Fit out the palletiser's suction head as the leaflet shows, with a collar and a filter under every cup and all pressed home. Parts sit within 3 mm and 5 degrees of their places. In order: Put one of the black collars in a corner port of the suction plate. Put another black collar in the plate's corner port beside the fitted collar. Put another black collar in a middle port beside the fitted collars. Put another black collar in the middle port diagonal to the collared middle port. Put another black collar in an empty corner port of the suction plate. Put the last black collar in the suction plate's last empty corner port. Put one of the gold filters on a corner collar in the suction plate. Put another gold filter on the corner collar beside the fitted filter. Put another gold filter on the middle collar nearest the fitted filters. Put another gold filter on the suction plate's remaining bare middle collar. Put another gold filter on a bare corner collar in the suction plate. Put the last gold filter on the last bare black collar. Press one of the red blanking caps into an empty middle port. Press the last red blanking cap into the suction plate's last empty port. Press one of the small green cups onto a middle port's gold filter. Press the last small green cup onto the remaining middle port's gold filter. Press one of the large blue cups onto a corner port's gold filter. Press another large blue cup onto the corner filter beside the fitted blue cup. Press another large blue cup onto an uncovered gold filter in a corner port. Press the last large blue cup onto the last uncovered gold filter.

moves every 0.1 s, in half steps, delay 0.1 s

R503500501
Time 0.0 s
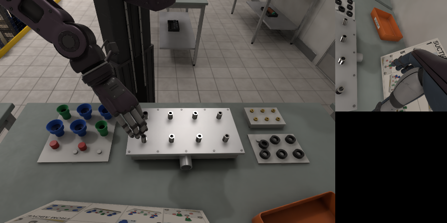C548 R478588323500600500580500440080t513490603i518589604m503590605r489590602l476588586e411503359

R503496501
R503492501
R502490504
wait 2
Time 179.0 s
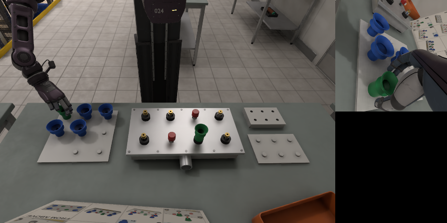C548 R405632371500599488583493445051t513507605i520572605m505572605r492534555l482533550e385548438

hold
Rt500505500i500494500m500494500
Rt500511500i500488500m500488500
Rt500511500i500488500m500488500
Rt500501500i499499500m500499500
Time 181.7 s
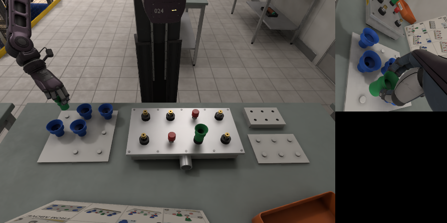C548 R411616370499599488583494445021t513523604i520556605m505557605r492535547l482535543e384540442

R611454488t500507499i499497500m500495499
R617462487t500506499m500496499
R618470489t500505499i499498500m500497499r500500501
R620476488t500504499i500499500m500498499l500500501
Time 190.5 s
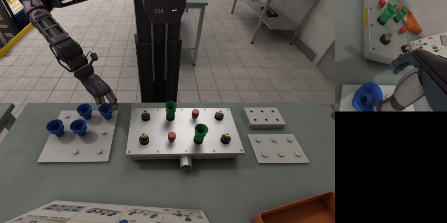C548 R445623369502600491583494445063t513502605i520577605m505577606r492534555l482533550e387556432

R486512502
hold
R503500501
hold
R503500503
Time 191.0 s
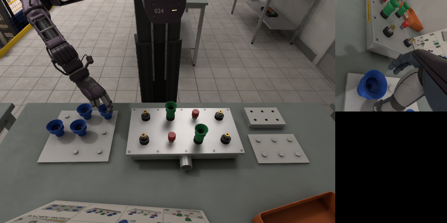C548 R443624369501600491583494445063t513502605i520577605m505577606r492534555l482533550e387555433

R507506510
R512514517
R511524515
R509530509
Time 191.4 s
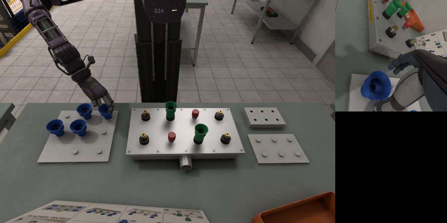C548 R444627371501600491583495445063t513502605i520577605m505577606r492534555l482533550e387556433

R504532505
R503528503
R503518503
hold
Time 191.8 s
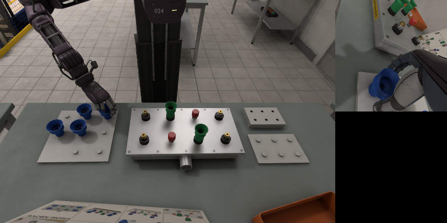C548 R445632372501600491583494445063t513502605i520577605m505577606r492534555l482533550e388559432

hold
Rt500506500i500494500m500494500
Rt500512500i500488500m500488500
Ri500488500m500488500
Rt500511500i500490500m500489500
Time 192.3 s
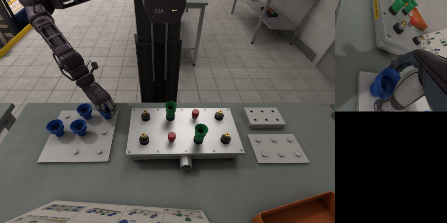C548 R445632372501600491583494445047t513509605i520568605m505569606r492534555l482533550e388559432

Rt500503500i500495500m500494500
Rt500501500i500499500m500498499
Rt501507499i499498499m500497498r500500499l500500499
Rt501514498i499495499m500495498r500500497l500500498
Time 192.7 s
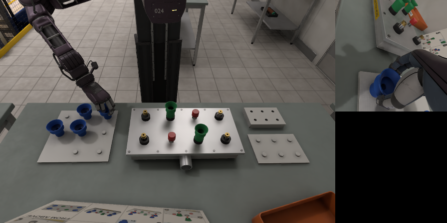C548 R445632372501600491583495445039t513512605i520564605m505564606r492534555l482533550e388559432

Rt501515497i499494499m500493498l501500498
Rt500515497i499492499m500490498l501500498
Rr500500498l501500498
Ri500492499r500500498l500500498
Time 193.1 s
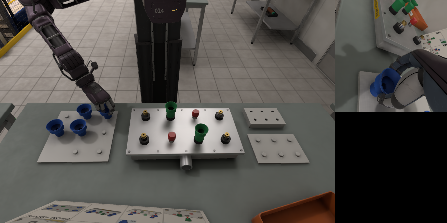C548 R445632372501600491583495445035t513516604i520562605m505563605r492534552l483533547e388559432

Rr500500498l500500498
hold
R503492501r500500498l500501498
R503478501
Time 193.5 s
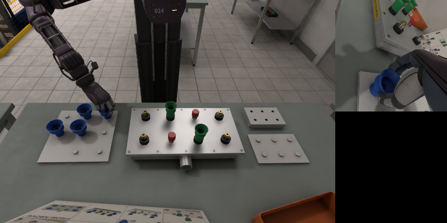C548 R445632372501600491583494445032t512517604i520561605m505562605r492534550l482533545e388559432

R510458498
R525440493t501513498i499493499m500490497r500501499l500501499
R548428485
R569426478
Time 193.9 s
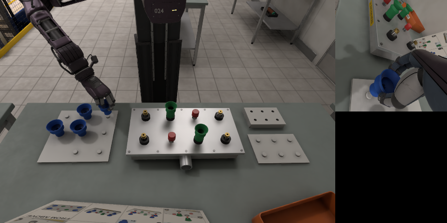C548 R449622370501600491583495445031t512517604i520560605m505561605r492534548l482534543e387556432

R588428472
R598432469i499495499m500492498r500501499l500501499e538544437
R604440467t501511498m500493498
R605446466t501510498i500496499
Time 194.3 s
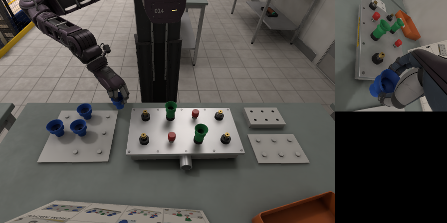C548 R466609365501600492583495445030t512517604i520559605m505560605r492535547l482535543e394564421

R608454467t501509499m499494499r499501499
R610458466t501508499i500497500
R610462466m500495498
R612464466t501507499
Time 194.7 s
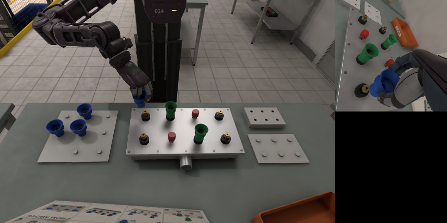C548 R487601358501600492583495445031t513517604i520560605m505560606r491536547l482535542e410572404

R614470467t500505499i499498499m500496498r500500501l500499501e594496425
R614476467t500504499m500497499e594480430
R614480467i500499500r500499502l501499502e592468437
R613484465t500509499i500497500m500495499e596474446
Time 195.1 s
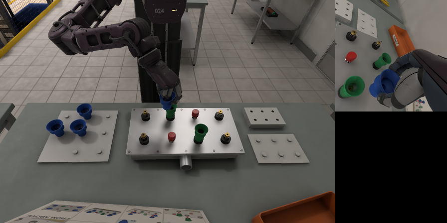C548 R508596351500600492583495445031t513516604i520560605m505560605r491536548l481534543e429570390

R615490464t501514498i500494499m500493498l501500500e603482456
R616500466t501515498r500501499
R614510467t501513498m500492498l500501499
R612520467t500511498r500501498
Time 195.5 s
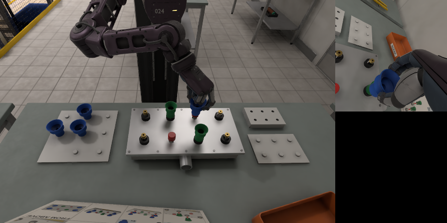C548 R531595343500600492583496445030t513517604i520559605m505561605r491536548l482535544e450567383

R604534469t500508498i499496499m500494498
R593550472t500506499i499497499
R572558479t500504500i499498500m499496499r500500501
R548554485t500506500i500498500r500499501l500499501
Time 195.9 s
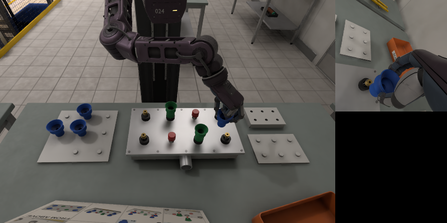C548 R549603338500600492583496445031t513516604i520559605m505560605r491536547l482535543e470569383

R524538494t501509499i500497500m500495499
R508520499t501508499
Rt500506499i500497500m500496499
Rt500504500i499498500r500500501
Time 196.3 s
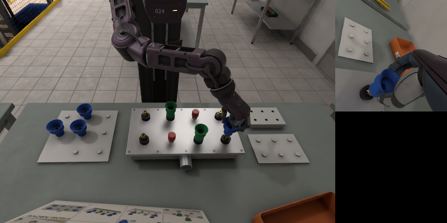C548 R552608337501600492583495445033t513515605i521560606m505561606r491535548l481534544e473570385

Rm500496499l501500501
Rt500506499r500500502l501500502
R502500499t500510498i500496499m500495498r500500501l501500501
R504502498t501514498i499495499m500493498r500500499
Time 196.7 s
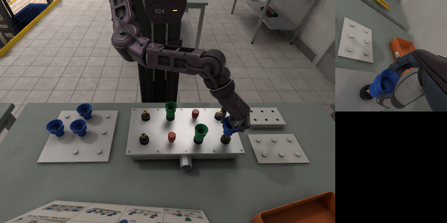C548 R552609336501600492583495445036t513513605i520561606m505562606r491535550l482534545e473571385

R504506500t501518497i499492498m500491497l500500498
R503514501m500490497r500501498
R501518502r500501498
R501518502l500501499
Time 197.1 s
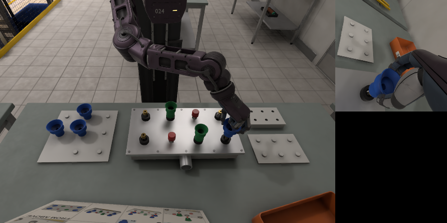C548 R552611336501600492583495445035t513514604i521561605m505562606r492536548l482534544e474572385

R501516502
R501516502
hold
R502504504
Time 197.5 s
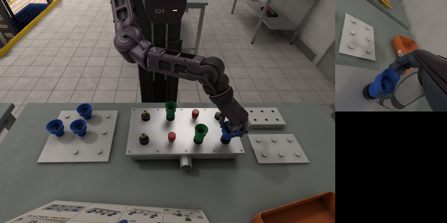C548 R552614336501600492583495445035t513514604i521561605m505562606r492536547l482535543e475573386

hold
hold
hold
R501506502t502525494i498488498m500486495
R501512502t502528492i498487497m500485494
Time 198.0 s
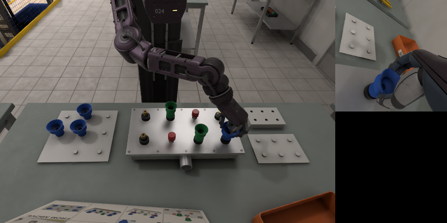C548 R552614336501600492583495445035t513514604i521561605m505562606r492536547l482535543e475573386

R501518502t502528493m500484494
R501520502t502527493
R501524502
R500530500
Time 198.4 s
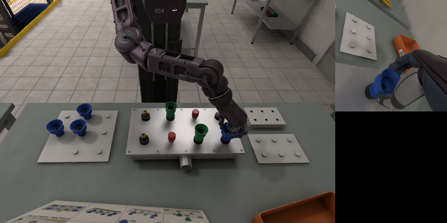C548 R552616336502600491583494445035t512514604i520561605m504562606r492536547l482535543e475574386

Rt502526494m500485496
R500528500t502528493i498487497m500485495
Rt503529492i498486497m501484495
hold
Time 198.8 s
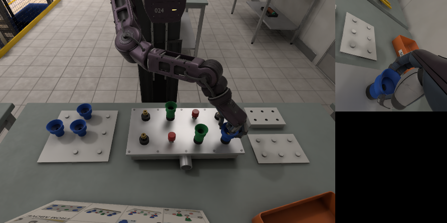C548 R552616336502600490583493445035t512514604i520560605m504562605r492536547l482535543e475574387

R499518498t503530492m501483495
R500508500
R502498499
R502492499t503529492m500484495
R500490500
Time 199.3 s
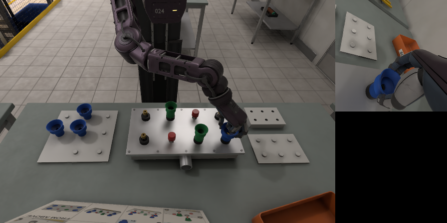C548 R552616336501600491583494445035t513514604i521560605m505562605r492536547l482535543e475574386

Rt502528493i498487497
Rt502527493m500485495
hold
Rt501526494i498488497m500485496
R502492499t501513498i499494499m500492498
R502496499t500501500i500499500m500499500
R500498500t500498500i500502500m500502500
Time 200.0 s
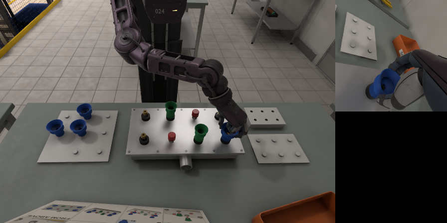C548 R552616336501600491583494445036t513513604i521561605m505562606r492536547l482535543e475574386

R500500500t500497500i500504500m500505500
Rt500491500i500512500m500512500r500500501l500500501
Rt500487500i499517500m500513500r500500503l500500503
R502498504t500492500i499511500r500498505l501498504
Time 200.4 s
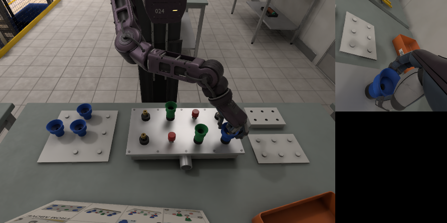C548 R552616336501600492583495445051t513506604i521570606m505571606r492536548l482535543e475574386

Rt500498500r500499503l500499503
Ri499499500m501501500r500498503l501498503
Rr500499503
R501490502l501499502
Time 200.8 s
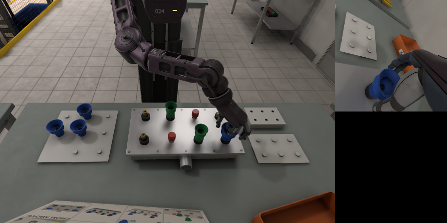C548 R552616336501600492583495445063t513501604i520577606m505577606r492534553l482533548e475574386

R501472502t500501500r500500502
R493456503t499500500l500500501e486478489
R478452505e470478487
R453458508e444486488
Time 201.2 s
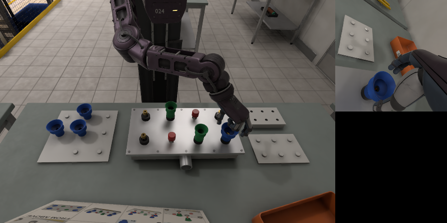C548 R551609336501600491583495445063t512501604i520577606m506577606r492534555l482532550e472571385

R423468510e417496491
R399482510
R387494511t501500500
R386502514
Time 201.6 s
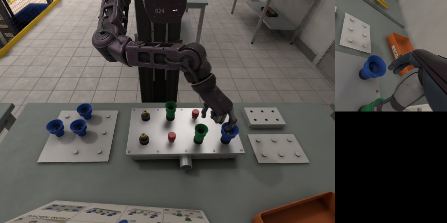C548 R533605338501600491583494445063t512501604i520577606m506577606r492534555l482532550e454571384

R384506515
R384512515
R383514513
R385516512
